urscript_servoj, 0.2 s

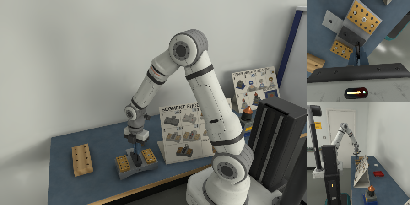R joints 63 23 125 0 31 85, 253 -373 131, 0 -1 -100, -54 84 0, 5. Torso joints 588. Base. Camera 543 343 806, -41 -78 -47, -88 47 0
servoj([1.0929, 0.4069, 2.1847, -0.0032, 0.5449, 1.4815])
rq_move(243)
set_torso([0.588])
set_base([0.000, 0.000, 0.0000])

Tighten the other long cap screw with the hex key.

servoj([1.0976, 0.3873, 2.1656, -0.0031, 0.5835, 1.4765])
rq_move(254)
set_base([0.000, 0.000, 0.0004])
